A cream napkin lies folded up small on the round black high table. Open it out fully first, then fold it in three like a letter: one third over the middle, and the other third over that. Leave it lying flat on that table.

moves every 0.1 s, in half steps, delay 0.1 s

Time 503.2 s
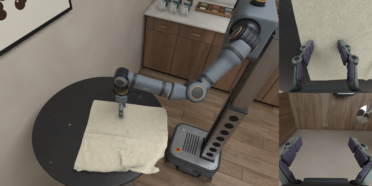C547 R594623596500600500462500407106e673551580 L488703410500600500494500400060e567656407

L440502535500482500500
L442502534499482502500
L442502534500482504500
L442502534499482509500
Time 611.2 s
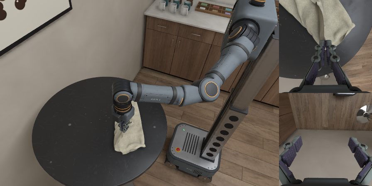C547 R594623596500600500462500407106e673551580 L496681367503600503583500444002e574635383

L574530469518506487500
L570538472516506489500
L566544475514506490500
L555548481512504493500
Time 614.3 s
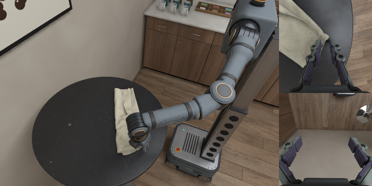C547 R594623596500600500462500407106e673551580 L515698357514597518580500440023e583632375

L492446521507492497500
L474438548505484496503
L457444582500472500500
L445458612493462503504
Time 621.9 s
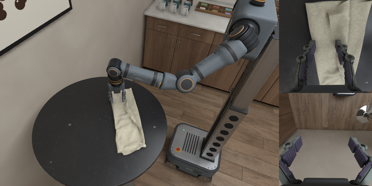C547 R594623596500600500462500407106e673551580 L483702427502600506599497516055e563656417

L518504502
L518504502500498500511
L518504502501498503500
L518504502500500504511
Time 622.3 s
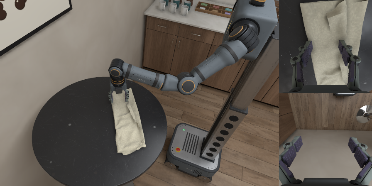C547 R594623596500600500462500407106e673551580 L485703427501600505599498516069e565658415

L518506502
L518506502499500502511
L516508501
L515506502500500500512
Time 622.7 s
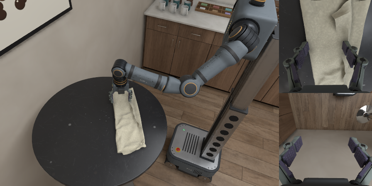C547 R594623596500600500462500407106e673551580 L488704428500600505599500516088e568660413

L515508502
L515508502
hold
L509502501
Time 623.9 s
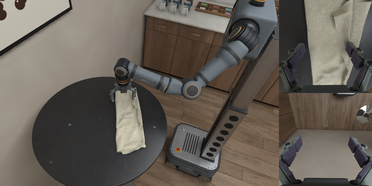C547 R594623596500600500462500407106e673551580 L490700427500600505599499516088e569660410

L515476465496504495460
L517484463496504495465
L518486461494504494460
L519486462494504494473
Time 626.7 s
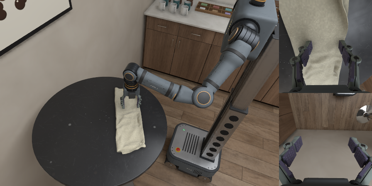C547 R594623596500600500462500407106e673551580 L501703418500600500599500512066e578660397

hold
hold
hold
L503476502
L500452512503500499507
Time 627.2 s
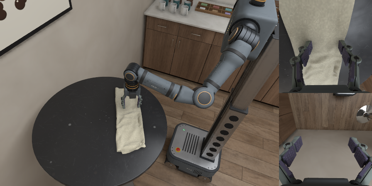C547 R594623596500600500462500407106e673551580 L501703418500600500599500512066e579660397

L491444540507500500500
L482452569513500501514
L476468596518500502500
L471478608519500503521
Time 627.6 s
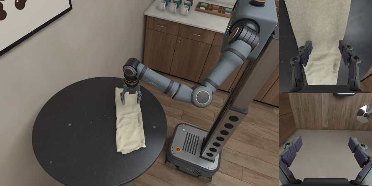C547 R594623596500600500462500407106e673551580 L500696424500600504599500512066e575660401

L469484615521500504500
L471488612519500503500
L479490584515500502500
hold
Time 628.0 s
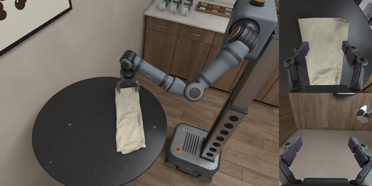C547 R594623596500600500462500407106e673551580 L495694441499599514599500512087e570663413

hold
hold
L503498499502500501500
hold
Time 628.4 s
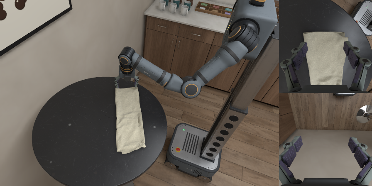C547 R594623596500600500462500407106e673551580 L494693445498599517599500512087e570663415

hold
hold
L504510491496500500503
L506522483491500499504
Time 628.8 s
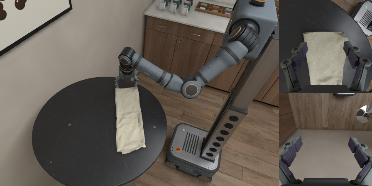C547 R594623596500600500462500407106e673551580 L494694445498599517599500512087e570663415

L508534484488500500500
L506538494487500499500
L503536507487500499500
L500532519488500500500
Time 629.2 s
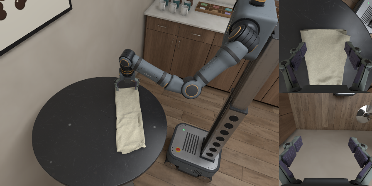C547 R594623596500600500462500407106e673551580 L495699443499599512599500512091e571665417

L499528521491500499500
L499524521493500500500
L500522519
L500520514496500500500
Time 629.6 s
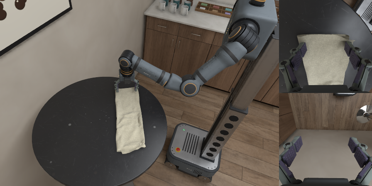C547 R594623596500600500462500407106e673551580 L494703446500600507599500512091e571666422

L502514511
hold
hold
L502506501500500500500
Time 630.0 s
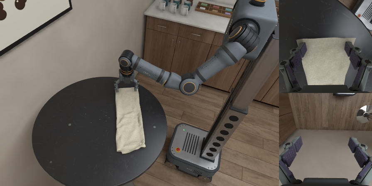C547 R595623596500600500462500407106e673551580 L494705448499600505599500512091e571667424

hold
hold
L502480497509500501500
L504458486513500501496
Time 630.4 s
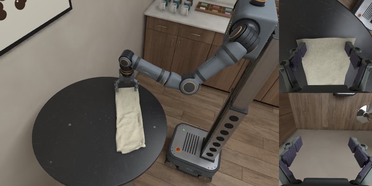C547 R595623596500600500462500407106e673551580 L494705448499600505599500512092e571667425

L505448451513500501500
L510452414507500500495
L513468383501500498500
L514480367496500500500
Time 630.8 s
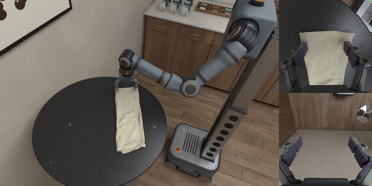C547 R594623597500600500462500407106e673551580 L494699443499599510599500512086e571665417

L514488359494500498500
L512492358491500499500
L512492358489500498500
L515492358489500498496
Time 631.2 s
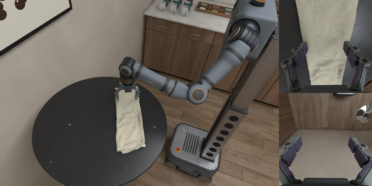C547 R594623596500600500462500407106e673551580 L496697421499600507599500512086e575657398

L515492358488500500500
L516492363488500500500
L513492399
L508494439
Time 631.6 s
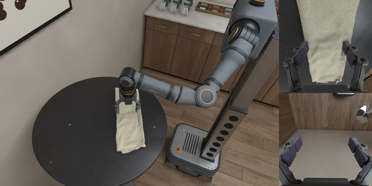C547 R594623596500600500462500407106e673551580 L497696400500600502599500512082e578648386

hold
hold
hold
hold
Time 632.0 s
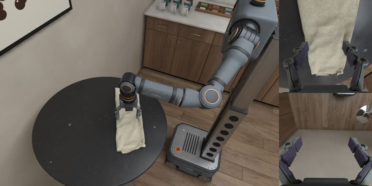C547 R594623596500600500462500407106e673551580 L498696394500600500599500512082e579647385

hold
hold
hold
hold
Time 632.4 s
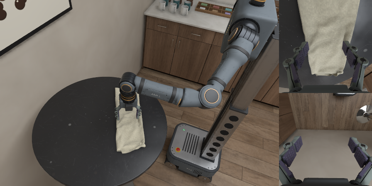C547 R594623596500600500462500407106e673551580 L498696394500600500599500512082e579647385

L503498502
hold
hold
hold
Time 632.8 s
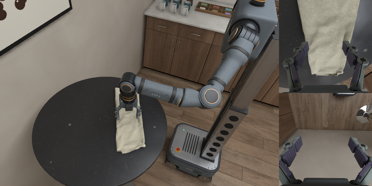C547 R594623596500600500462500407106e673551580 L498696395500600500599500512082e579647385

hold
L506514499500500500506
L507532500500500500507
L509542501
L511542502
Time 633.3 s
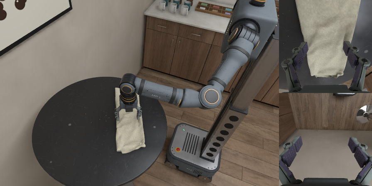C547 R594623596500600500462500407106e673551580 L498700394500600500599500512089e579648386

L511536502
L512530503
L511520502
hold
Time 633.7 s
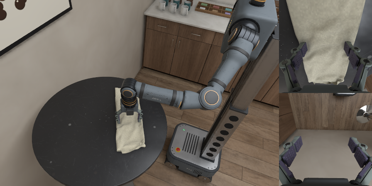C547 R594623596500600500462500407106e673551580 L499705395500600500599500512089e580650386

hold
hold
hold
hold
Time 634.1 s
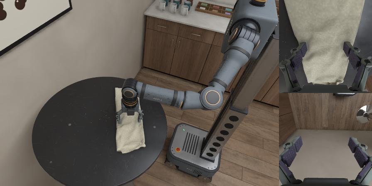C547 R594623596500600500462500407106e673551580 L500705395499600500599501512090e581650385

L505480496506500499494
L509460487511502498490
L517446463519506496490
L524444437525510495490
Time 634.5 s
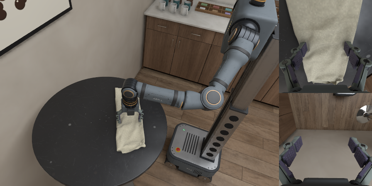C547 R594623596500600500462500407106e673551580 L500702394500600503599500512087e581648384

L532452416529514492470
L536458407531516492460
L536468407530516493500
L535478408529516495462
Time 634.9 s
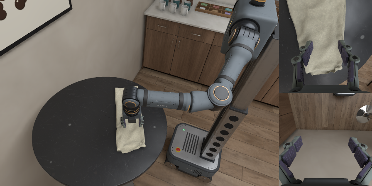C547 R595623596500600500462500407106e673551580 L505695380505598519600494503049e583635376

L532488413526514500500
L533498419522512502481
L531508425516508508500
L531516437511504512500
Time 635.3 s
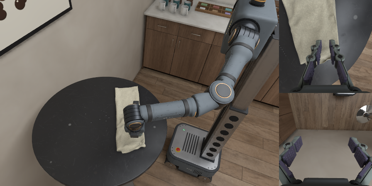C547 R594623596500600500462500407106e673551580 L508694369507595530600494496016e582633375

L526526452502502511500
L519530470495502508500
L511534483490500505500
L507532493489500502500
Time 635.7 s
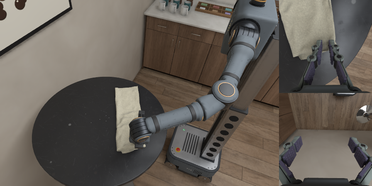C547 R594623596500600500462500407106e673551580 L512699361502595532600500494016e585630373

L504522498490500501500
hold
hold
hold
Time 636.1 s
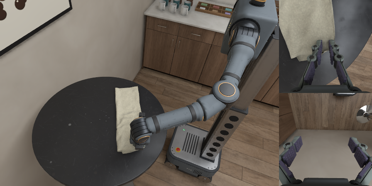C547 R594623596500600500462500407106e673551580 L512701361502596528600500494016e586631373

hold
L503504499
hold
hold
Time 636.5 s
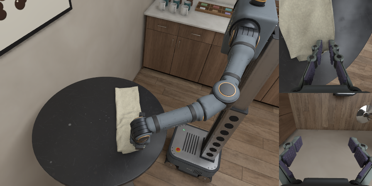C547 R594623596500600500462500407106e673551580 L512701361502596527600500494016e586631373

L502482494507502500503
L495458492512506500519
L483428501509512501500
L469404516500516500535
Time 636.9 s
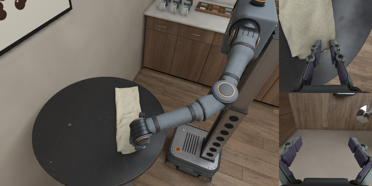C547 R594623596500600500462500407106e673551580 L511697360502595531600500492031e584631374

L456392536489520502500
L446386551480520506529
L443386563474518512500
L443390570474514519529
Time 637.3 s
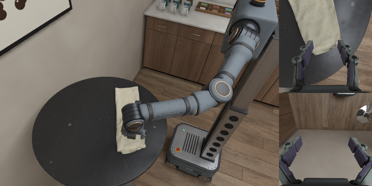C547 R594623596500600500462500407106e673551580 L504684365504597526599501483066e580630376

L446396577475512524500
L448400581478510531522
L449402586481510533500
L453406584483510534500
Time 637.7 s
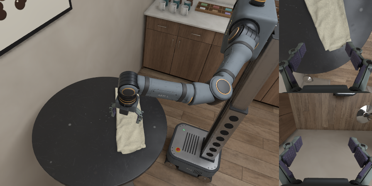C547 R594623596500600500462500407106e673551580 L495668376493599512597510476099e579628376

L467428567488508526500
L481456540
hold
hold
